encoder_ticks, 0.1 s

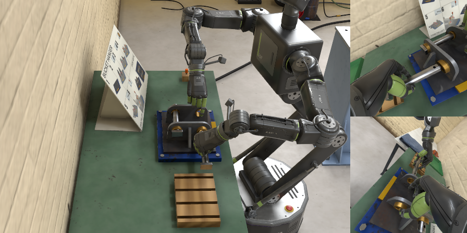R joints 96 8 -91 87 95 -52 3, 443 151 963, 0 1 -100, 23 97 1, 41, tips 15 8 124, 15 85 126, 6 44 74, -10 40 66, -22 39 60. L joints 62 73 -54 94 95 -63 6, 500 362 934, -11 -25 -96, -97 26 4, 9, tips 16 -29 124, 16 -63 126, 6 -45 63, -10 -43 56, -22 -42 51. Torso joints 362. Base. Camera 1008 1538 2072, -25 -75 -61, -96 29 3
3145,2138,1012,3036,3127,1451,2079,41,15,8,124,15,85,126,6,44,74,-10,40,66,-22,39,60,2754,2884,1429,3119,3129,1329,2119,9,16,-29,124,16,-63,126,6,-45,63,-10,-43,56,-22,-42,51,362,0,0,2048

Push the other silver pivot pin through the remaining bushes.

3145,2138,1012,3037,3126,1451,2079,41,15,8,124,15,86,126,6,43,74,-10,40,66,-21,39,59,2757,2882,1429,3126,3124,1326,2129,0,19,-50,117,19,-41,118,6,-45,63,-10,-44,55,-22,-42,51,362,0,0,2048
